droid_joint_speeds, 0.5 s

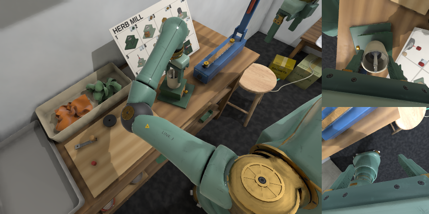R joints 137 55 -101 119 154 -118 103, 423 -238 245, 0 0 -100, 0 -100 0, 110. L joints 87 27 -63 92 130 -141 -138, 548 141 121, 0 0 -100, 95 31 0, 58. Torso joints 229. Base. Camera 158 376 641, 47 -19 -86, -48 -87 -7

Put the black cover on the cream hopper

[0.00, 0.00, 0.00, 0.00, 0.00, 0.00, 0.00, 0.00, 0.01, 0.00, 0.00, 0.00, 0.01, -0.01, -0.01, 0.33, 0.000, 0.000, 0.000, 0.000]
